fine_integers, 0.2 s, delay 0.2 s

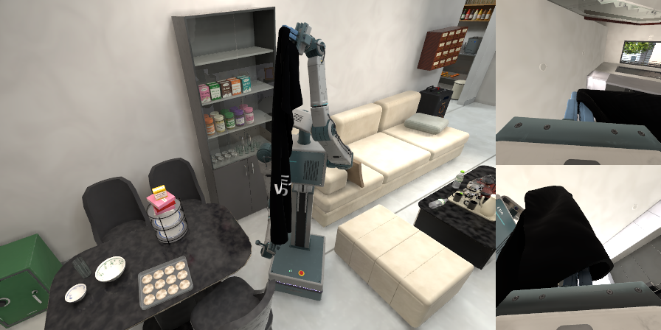R 468 -82 1000, 6 38 92, 100 -3 -6, 2. L 377 -66 2058, 72 -51 47, 38 -27 -88, 3. Camera 1448 114 2162, -79 -28 -55, -28 96 -8
46753,-8165,100029,-3568,-2595,-15634,249,37720,-6650,205758,-6013,11613,-19295,297

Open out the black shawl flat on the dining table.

46746,-8163,104598,-3549,-2620,-15639,0,37631,-6605,210400,-5976,11557,-19307,28
